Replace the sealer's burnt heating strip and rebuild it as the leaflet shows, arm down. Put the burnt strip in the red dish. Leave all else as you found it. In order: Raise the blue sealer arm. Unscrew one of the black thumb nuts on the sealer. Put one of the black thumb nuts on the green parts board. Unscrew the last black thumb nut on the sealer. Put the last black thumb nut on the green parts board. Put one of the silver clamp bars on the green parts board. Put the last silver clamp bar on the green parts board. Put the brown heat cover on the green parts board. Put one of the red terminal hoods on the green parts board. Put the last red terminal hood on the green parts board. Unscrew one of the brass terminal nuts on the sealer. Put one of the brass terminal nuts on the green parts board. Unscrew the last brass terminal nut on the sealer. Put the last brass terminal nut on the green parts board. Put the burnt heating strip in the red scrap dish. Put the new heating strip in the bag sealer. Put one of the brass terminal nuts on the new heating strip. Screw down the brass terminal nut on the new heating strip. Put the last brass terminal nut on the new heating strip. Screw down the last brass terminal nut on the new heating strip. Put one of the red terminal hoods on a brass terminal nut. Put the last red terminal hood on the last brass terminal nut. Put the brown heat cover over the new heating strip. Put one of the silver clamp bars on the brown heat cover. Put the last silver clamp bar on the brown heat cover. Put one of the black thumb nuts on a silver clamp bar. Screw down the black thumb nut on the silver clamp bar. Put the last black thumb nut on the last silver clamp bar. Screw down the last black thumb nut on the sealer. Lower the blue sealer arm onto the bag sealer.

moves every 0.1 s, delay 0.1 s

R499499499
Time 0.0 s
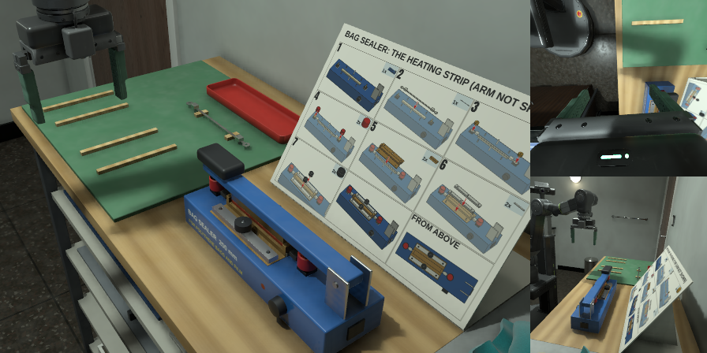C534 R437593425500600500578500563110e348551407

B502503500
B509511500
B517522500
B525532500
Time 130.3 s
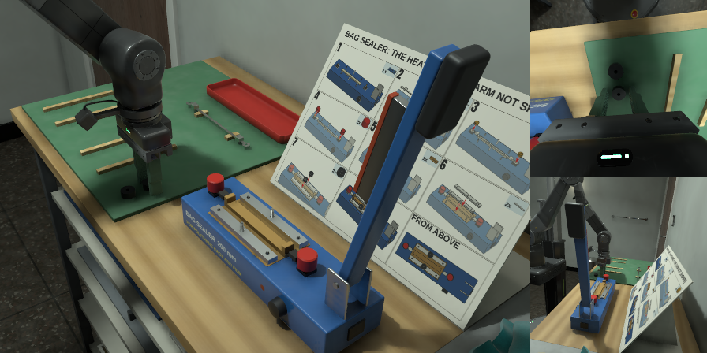C534 R452642449500600500442500582036e405506427

R499476499
R500471499
R500463499500501500500
R502458497500502500500
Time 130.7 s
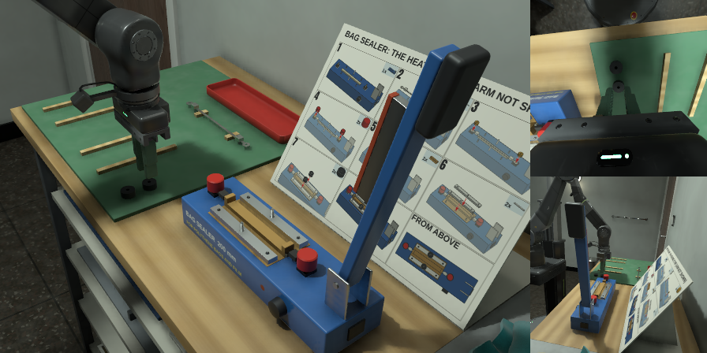C534 R451631449500600500443500582018e398500421

R507463491500508500500
R513473484500514500500
R517485481500518500500
R517493480500519500500
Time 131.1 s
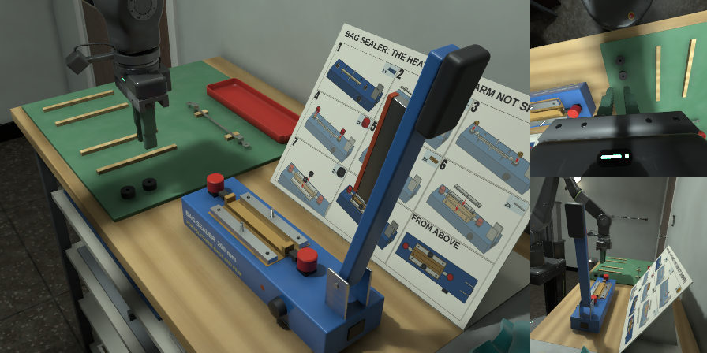C534 R455617445500600500455500589018e395496413

R517499480500518500500
R517500480500518500500
R517500480500519500500
R517499480500519500500
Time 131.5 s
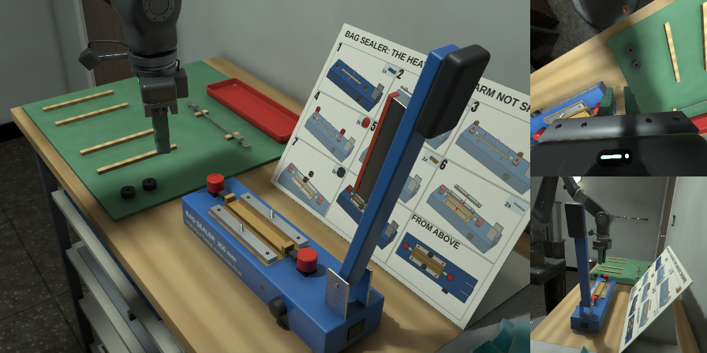C534 R463616437500600500482500598018e399496410

R517499481500518500500
R517500481500518500500
R516500481500518499500
R516499480500518499500
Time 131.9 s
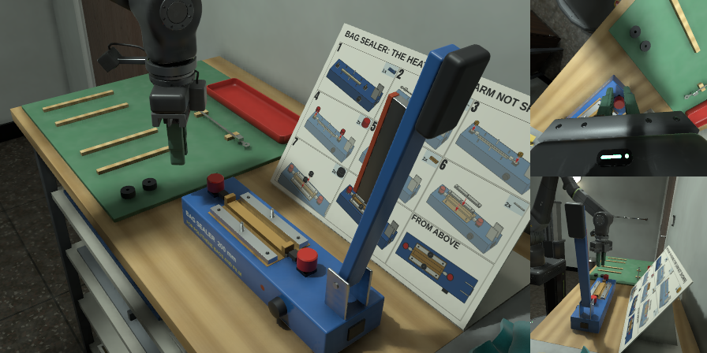C534 R470616428500600500509500600018e403498408

R517499480500519500500
R517500480500519500500
R516500481499518500500
R516499481499518500500
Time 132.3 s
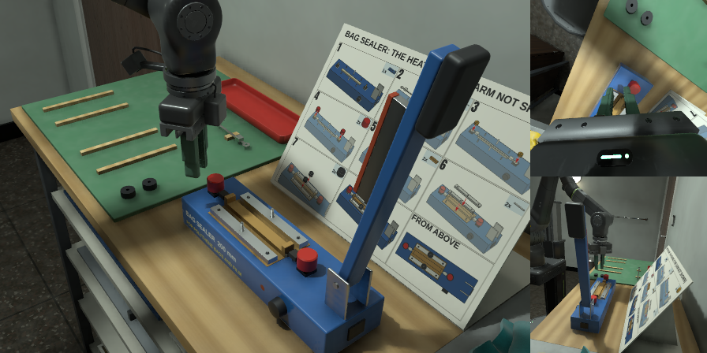C534 R478616420500600500536500593018e408499405

R517499481500518500500
R517500480500519499500
R516500480500519499500
R516500481500518500500
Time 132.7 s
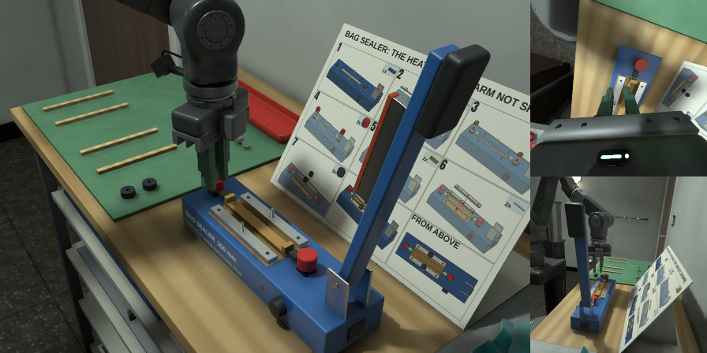C534 R485616412500600500561500580018e413501402

R516503481500518500500
R515508483500517500500
R510517487500512500500
R505524493500506500500
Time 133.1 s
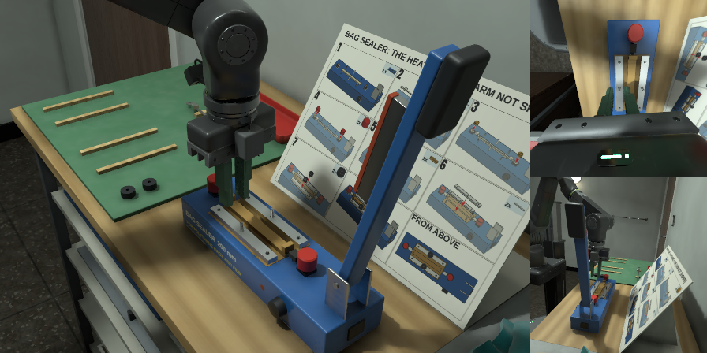C534 R492619405500600500579500562018e419505400

R502524497
R500517499500501499500
R499508499
R499502500
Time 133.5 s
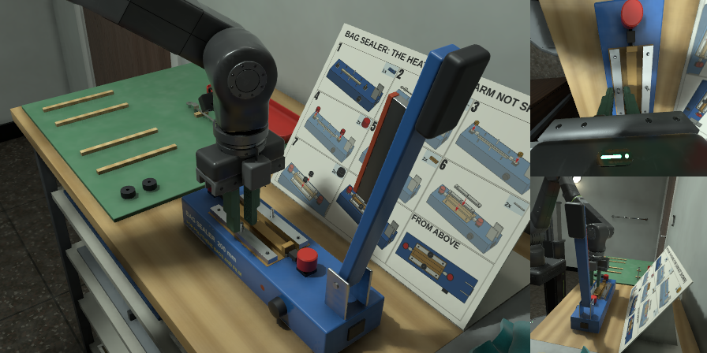C534 R493628403500600500581500559018e423508400

hold
hold
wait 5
R499500499500499500500
hold
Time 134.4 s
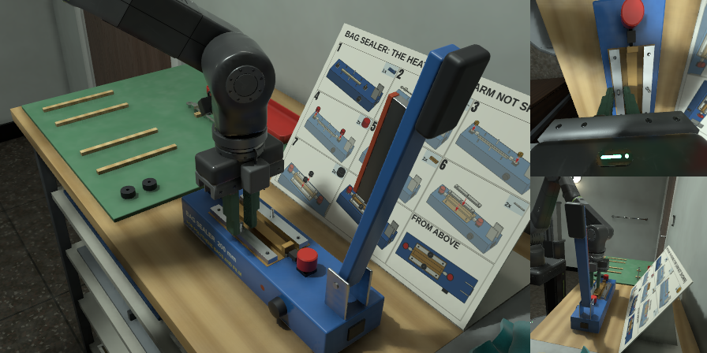C534 R493628403500600500581500559018e423508400

hold
R499500499
R499501499
R498501500500499500500
R499501500
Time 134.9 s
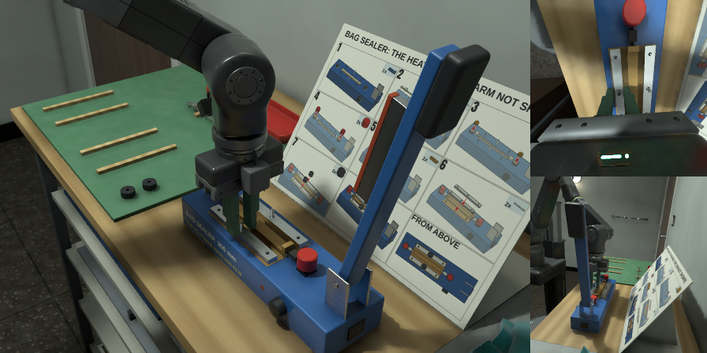C534 R493629403500600500580500559018e423508400

R499501500
hold
R499501500
R499502500
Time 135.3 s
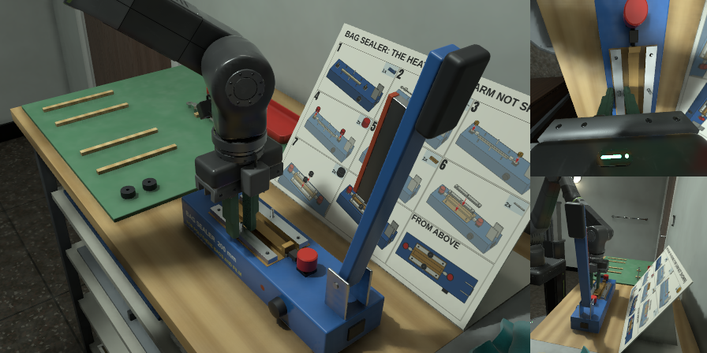C534 R493629403500600500580500560018e424509401

hold
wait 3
R500500499
hold
hold
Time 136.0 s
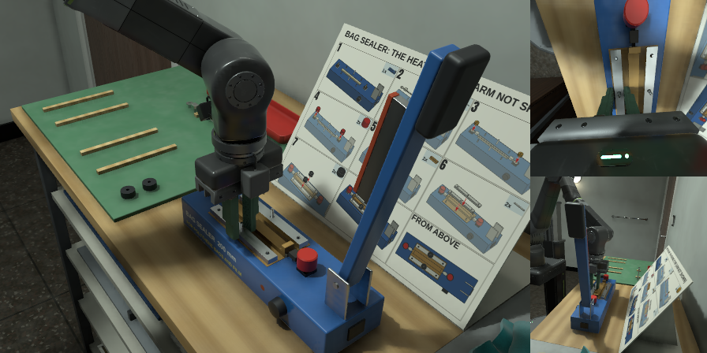C534 R493630403500600500580500560018e424509401

R499499500
R499499500500500500482
hold
hold
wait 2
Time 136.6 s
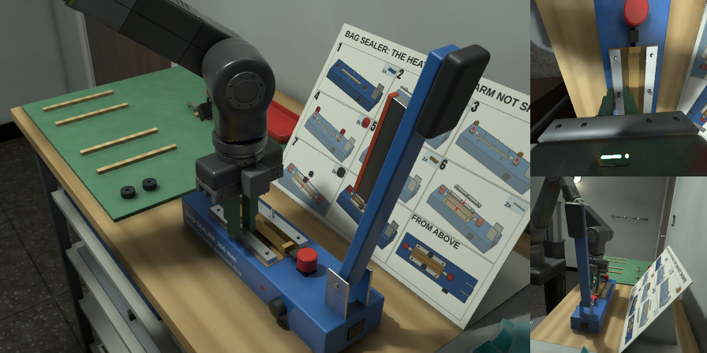C534 R493630403500600500580500560015e424509401

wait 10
R500498500
R500496500
R499495500
R499495499
R499495499
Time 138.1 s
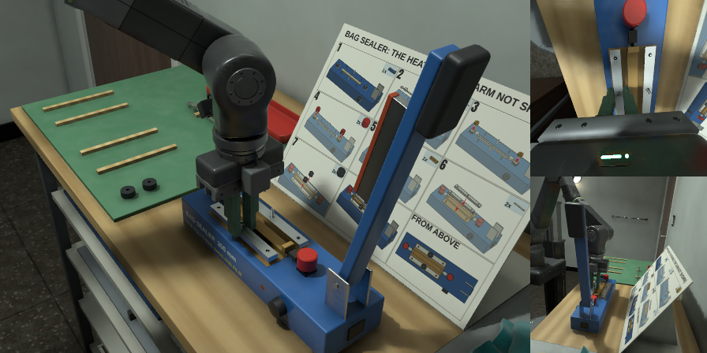C534 R493629403500600500580500560015e423508400

R499495499
R499494500
R499493500
R499492500
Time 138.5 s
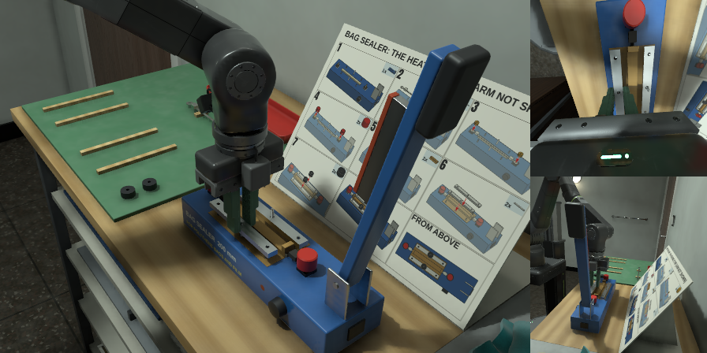C534 R493626403500600500580500560015e422507400

R499492500
R499491500
R499492499
R499495499
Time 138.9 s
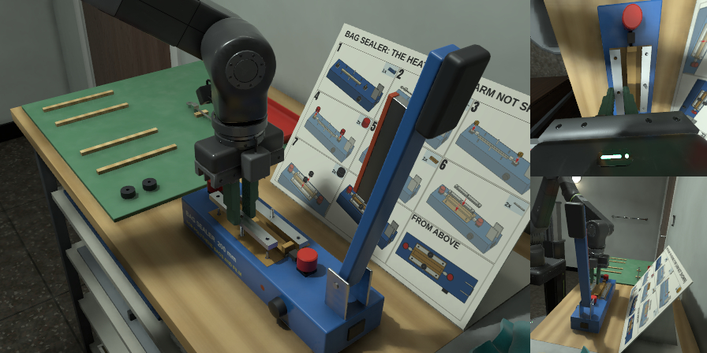C534 R493623403500600500580500560015e420506400

hold
hold
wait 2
R498491501
R494483505
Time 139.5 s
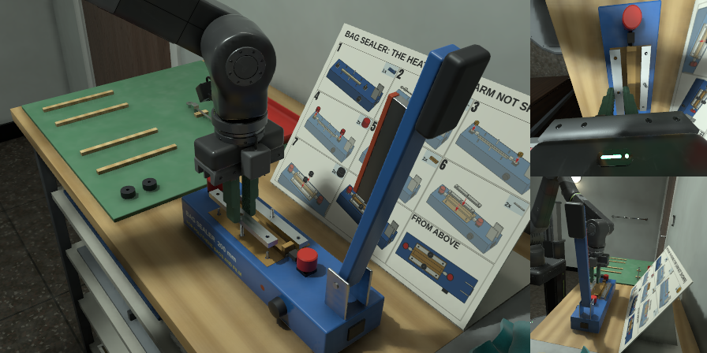C534 R493622403500600500580500560015e420506400

R484486514
R474495524
R466500532
R461501536500501500500
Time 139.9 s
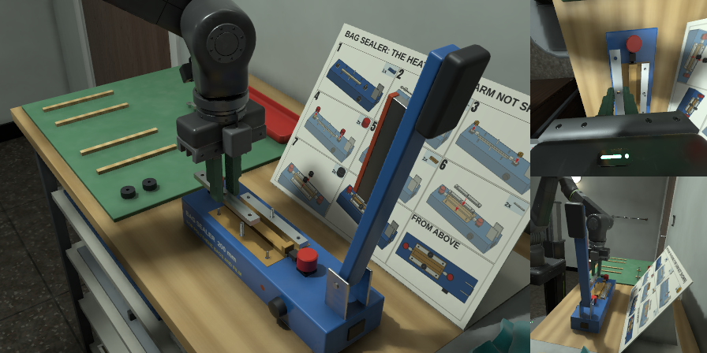C534 R483619413500600500580500560015e412501403

R460501537
R459502537
R459503537
R459503537
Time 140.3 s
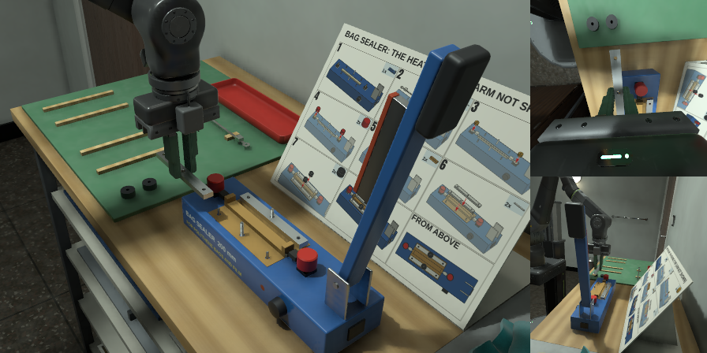C534 R466620429500600499580500559015e401497409

R459502536
R460502536
R460502536501501500500
R460502537
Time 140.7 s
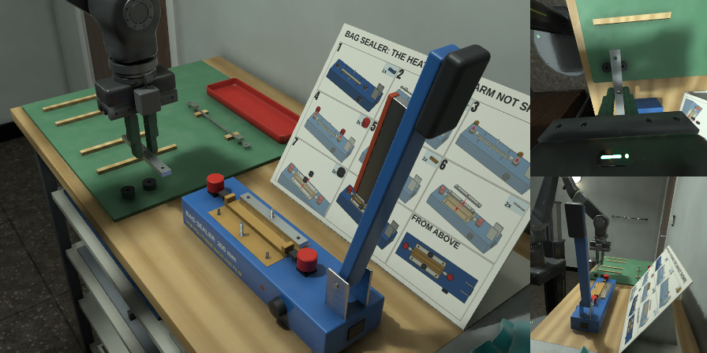C534 R449621446501600500581500559015e392495415

R460502537
R460502536
R460504536
R462508535
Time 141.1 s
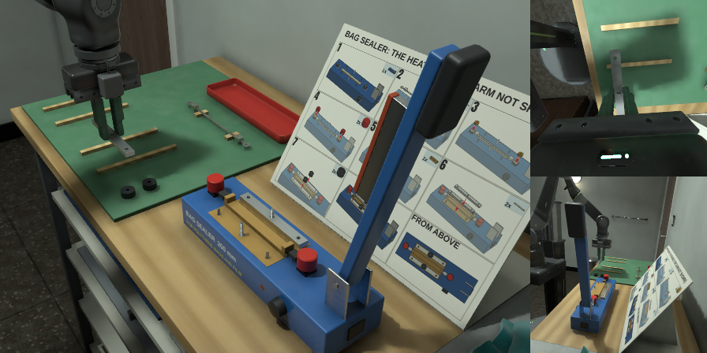C534 R432622462501600500581499559015e384495421

R470518528
R480528519500501501500
R491531509
R498528502
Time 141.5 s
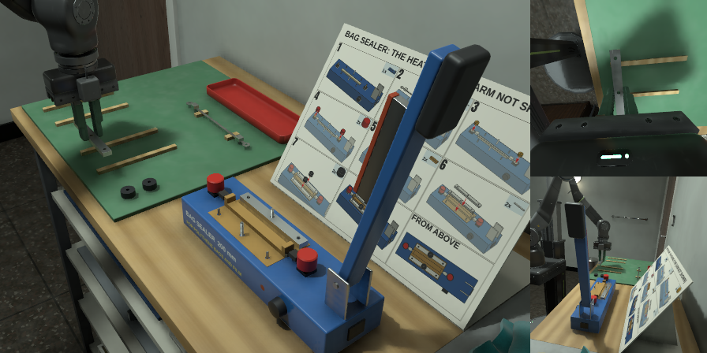C534 R423633471500600499582501558015e384500432

R500520498
R500512498
R499505498
hold
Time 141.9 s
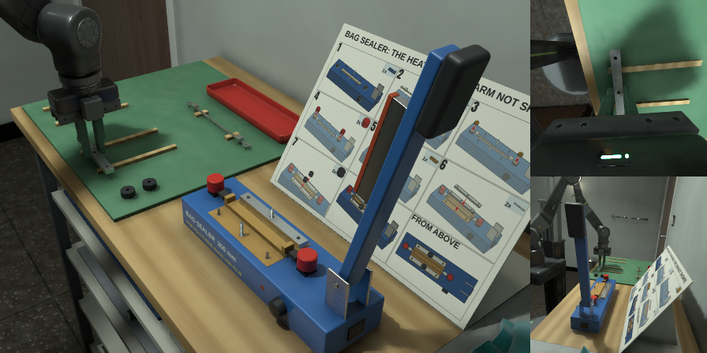C534 R423639471500600500582500558015e386503436

hold
R500499499
hold
R500500499
R500501499
R500502499
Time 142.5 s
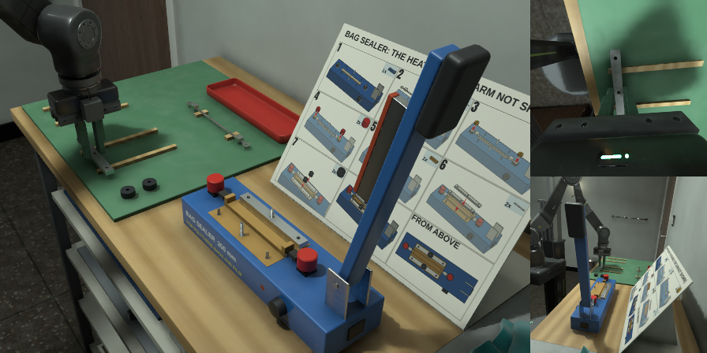C534 R423640471500600500582500558015e386503436

R500502499
hold
hold
R500500499
R500499499500500500515
R499499499500500500511
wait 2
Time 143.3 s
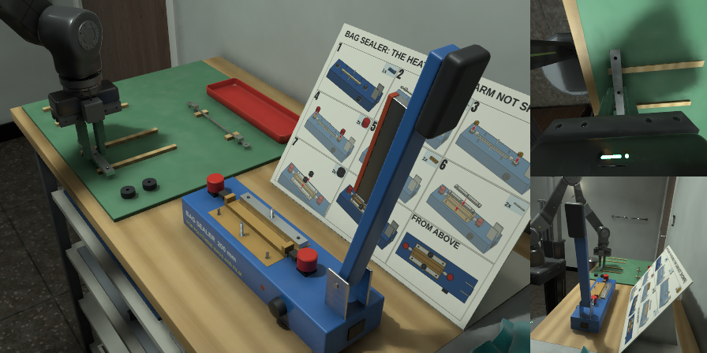C534 R423640471500600499582500558015e386503437

hold
hold
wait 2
R500491499
R500483499501500500492
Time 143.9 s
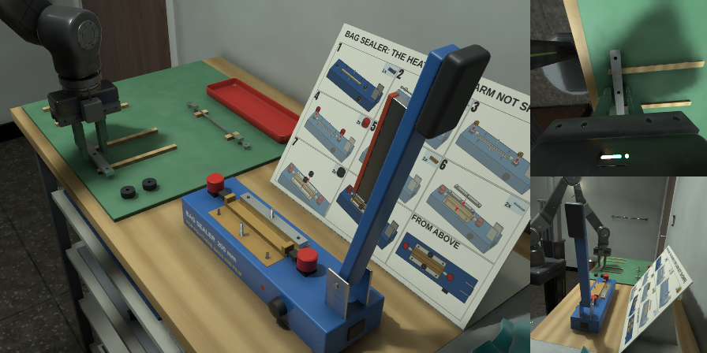C534 R423639471500600499581500558026e386503436

R500477498
R500474498500500500500
R501466498
R505461496
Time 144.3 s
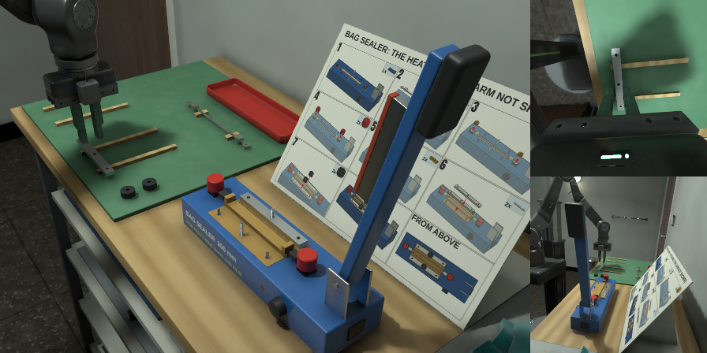C534 R423627471500600500581500558018e382497428

R517466487
R529476477
R538487471500499500500
R541495469
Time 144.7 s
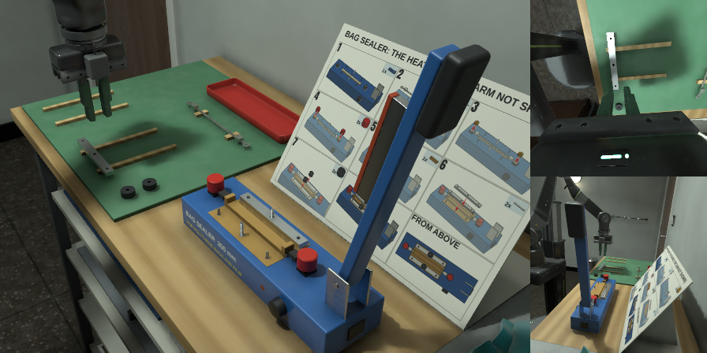C534 R434616463500600500581500558018e383494418

R542499468
R542500469
R543500469
R543500469
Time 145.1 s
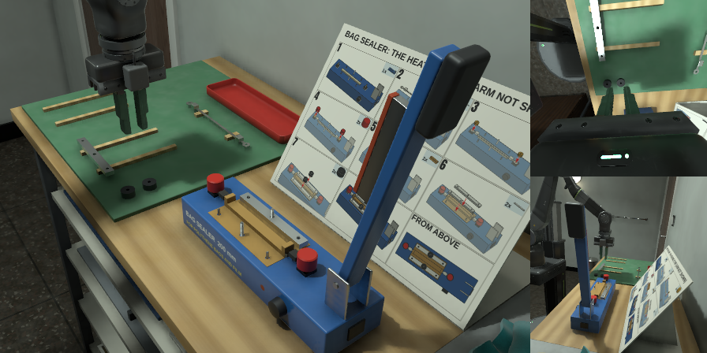C534 R452616450500600500581500559018e392495415

R543500469
R542499469
R543499469500499499500
R542500468
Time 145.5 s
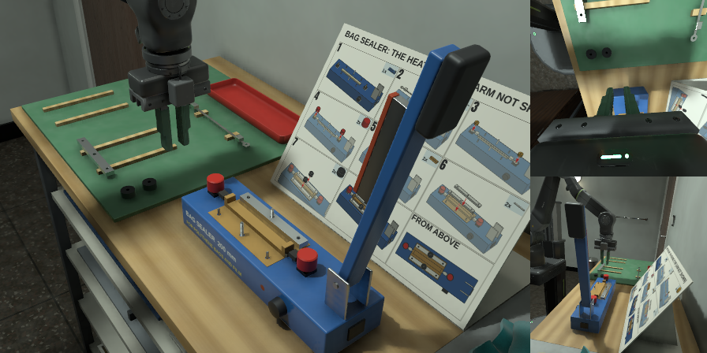C534 R471616437500600500581500559018e403499412

R542500468
R542499468
R542499468
R542499469
